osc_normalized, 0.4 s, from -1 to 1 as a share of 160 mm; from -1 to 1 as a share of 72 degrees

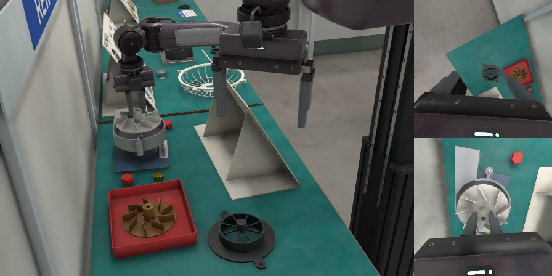R 478 -408 929, 0 0 -100, -100 -10 0, 24. L 344 237 1208, 0 0 -100, 82 -57 0, 110. Base. Camera 562 795 1514, -20 -84 -50, -97 26 -4

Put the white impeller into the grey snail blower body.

[0.001, 0.007, -0.245, 0.000, 0.000, 0.000, 0.99, 0.000, -0.002, 0.000, 0.000, 0.000, 0.000, -1.00, 0.000, 0.000, 0.000]
